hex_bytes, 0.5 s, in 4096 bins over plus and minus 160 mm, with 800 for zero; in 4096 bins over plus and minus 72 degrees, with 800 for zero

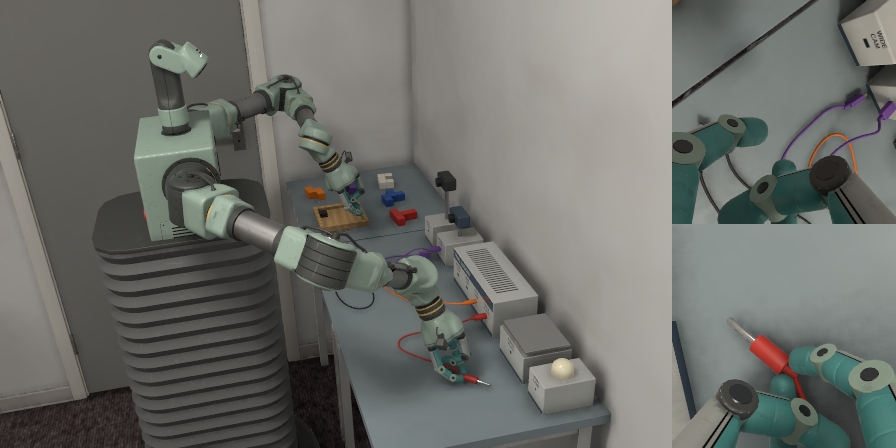R 202 1016 1232, 39 88 -26, -75 47 47, 20, tips 0 28 102, 12 6 146, -11 6 146. L 6 894 1831, 46 88 7, 87 -47 12, 31, tips 0 -29 103, 18 -10 146, -19 -10 146. Base. Camera 1033, -3 46 89, 100 7 0

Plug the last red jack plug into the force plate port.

8007FF805800800800FFF8007FF7E773A7B27A38C579679C7FE803804800800800C69800800800800800800800800800800800800
